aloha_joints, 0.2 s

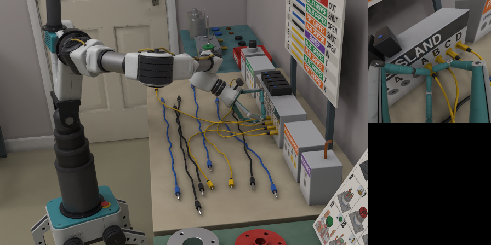R joints 119 71 -125 115 -150 74 60, 641 -501 44, 65 -53 -54, -72 -22 -66, 9, tips 0 -5 163, 13 6 168, -13 5 168. Torso joints 252. Base. Camera -250 -1905 877, 33 83 -45, 91 -40 -6
[2.074, 1.242, -2.177, 2.002, -2.619, 1.290, 1.044, 0.05, 0.000, -0.005, 0.163, 0.013, 0.006, 0.168, -0.013, 0.005, 0.168, 0.252, 0.000, 0.000, 0.000]

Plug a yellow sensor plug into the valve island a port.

[2.117, 1.289, -2.157, 2.110, -2.601, 1.375, 1.022, 0.05, 0.000, -0.006, 0.163, 0.012, 0.006, 0.168, -0.013, 0.005, 0.168, 0.252, 0.000, 0.000, 0.000]
